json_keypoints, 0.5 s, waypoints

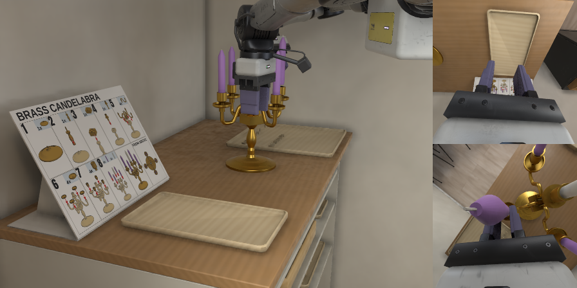R 310 -294 1163, -28 58 -77, 90 45 1, 20. L 400 227 1132, 1 0 -100, 44 90 0, 38. Base. Camera 431 1236 1321, 5 -96 -26, -100 -5 1
{"right": {"points": [344.0, -363.0, 1254.6, 292.3, -302.4, 1162.7, 327.7, -284.8, 1162.9]}, "left": {"points": [399.0, 226.9, 1251.6, 413.1, 253.0, 1131.7, 387.7, 200.7, 1131.5]}, "base": [0.0, 0.0, 0.000]}

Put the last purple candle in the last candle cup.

{"right": {"points": [344.6, -363.0, 1246.7, 301.0, -298.5, 1154.8, 319.0, -289.7, 1154.6]}, "left": {"points": [399.1, 227.4, 1251.9, 413.1, 252.9, 1131.9, 387.1, 200.9, 1131.9]}, "base": [0.0, 0.1, 0.000]}
